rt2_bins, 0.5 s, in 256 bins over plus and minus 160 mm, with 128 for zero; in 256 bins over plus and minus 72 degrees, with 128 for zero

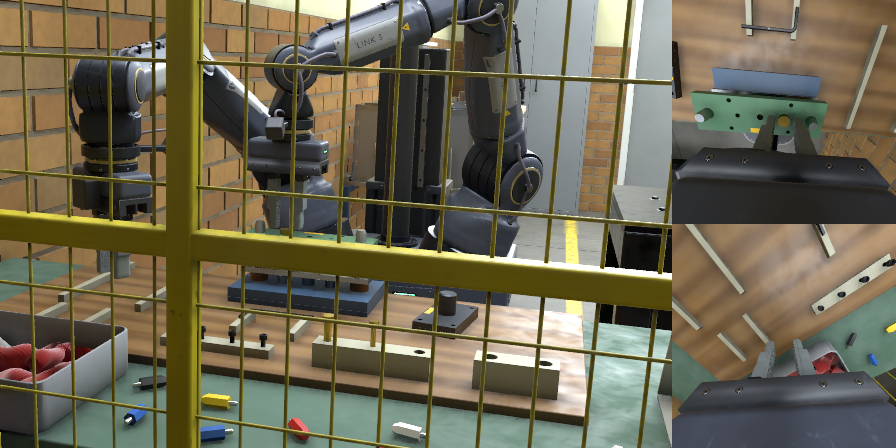R 646 -230 105, 0 1 -100, 49 87 0, 26. L 390 -88 128, 0 0 -100, 0 -100 0, 26. Base. Camera 1566 296 376, -95 -25 -20, -26 96 4

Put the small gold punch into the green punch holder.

0 128 128 128 128 128 128 195 176 164 144 128 128 128 186 128 128 128
